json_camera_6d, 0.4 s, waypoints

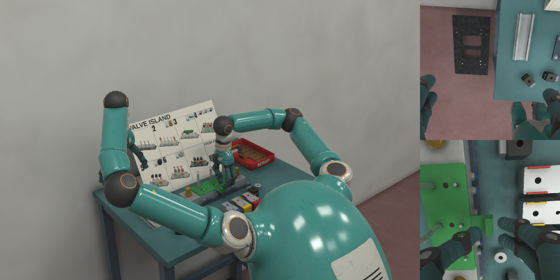R 52 157 1787, 2 88 47, 61 36 -71, 19, tips 0 -19 146, 12 17 146, -12 17 146. L -270 101 1514, 3 90 44, 79 -29 54, 126, tips 0 75 145, 12 -74 147, -12 -74 147. Base. Camera 1007, -3 -90 -44
{"right": {"position": [0.052, 0.157, 1.787], "rotation": [0.791, -0.303, 0.531, 0.611, 0.357, -0.707], "gripper": 0.019, "thumb": [0.000, -0.019, 0.146], "index": [0.012, 0.017, 0.146], "middle": [-0.012, 0.017, 0.146]}, "left": {"position": [-0.270, 0.101, 1.514], "rotation": [-0.610, -0.331, 0.720, 0.792, -0.286, 0.539], "gripper": 0.126, "thumb": [0.000, 0.075, 0.145], "index": [0.012, -0.074, 0.147], "middle": [-0.012, -0.074, 0.147]}, "base": [0.000, 0.000, 0.000]}

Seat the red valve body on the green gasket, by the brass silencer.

{"right": {"position": [0.068, 0.150, 1.777], "rotation": [0.792, -0.283, 0.540, 0.610, 0.336, -0.718], "gripper": 0.022, "thumb": [0.000, -0.020, 0.145], "index": [0.012, 0.018, 0.146], "middle": [-0.012, 0.019, 0.147]}, "left": {"position": [-0.270, 0.101, 1.514], "rotation": [-0.610, -0.331, 0.720, 0.792, -0.286, 0.539], "gripper": 0.126, "thumb": [0.000, 0.075, 0.145], "index": [0.012, -0.074, 0.147], "middle": [-0.012, -0.074, 0.147]}, "base": [0.000, 0.000, 0.000]}
